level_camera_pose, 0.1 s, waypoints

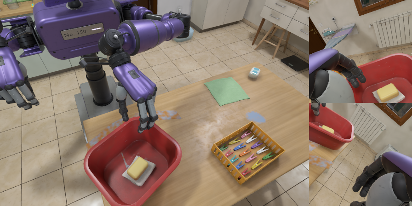R -579 637 585, 0 100 -1, 42 -1 -91, 26, tips 26 56 218, 42 108 219, 11 108 219, -17 70 116, -37 68 105. L -90 649 463, -6 95 -30, -79 14 60, 74, tips 26 -32 218, 42 -132 220, 11 -132 219, -17 -71 115, -37 -68 105. Camera 1681, 0 75 66, 100 0 0
R355659396500600499542499409026t500500500i500500500m500500500r500500500l500500500 L478662366494595470421514560074t500500500i500500500m500500500r500500500l500500500

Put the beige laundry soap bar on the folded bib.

R355659396500600500543499410027m500502500r500500499l500500499 L476658381493596475421510561074i500499500l500500499
